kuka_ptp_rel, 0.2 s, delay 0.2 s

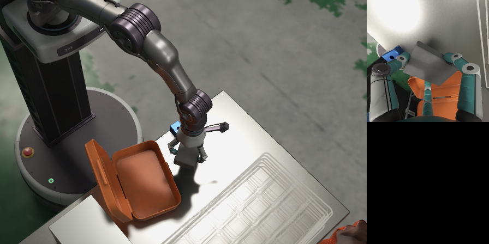R joints -10 69 67 43 70, 524 82 86, 1 0 -100, 51 -86 1, 67, tips 0 -42 123, 34 20 123, -34 20 123. Torso joints 730. Camera 943 -397 1417, -33 34 -88, 66 75 5

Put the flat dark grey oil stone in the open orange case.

PTP_REL {A1 4.34, A2 0.12, A3 -0.20, A4 0.19, A5 -12.89}
GRIP(52.0)
